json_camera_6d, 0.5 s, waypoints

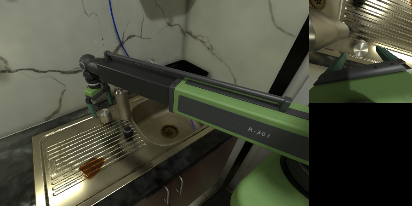R -270 29 840, 3 77 63, -46 57 -68, 110. Camera 1479, -3 -77 -63
{"arm": {"position": [-0.270, 0.029, 0.840], "rotation": [0.889, 0.265, -0.372, -0.456, 0.574, -0.680], "gripper": 0.110}}

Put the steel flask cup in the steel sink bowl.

{"arm": {"position": [-0.269, 0.058, 0.863], "rotation": [0.890, 0.265, -0.372, -0.456, 0.574, -0.680], "gripper": 0.110}}
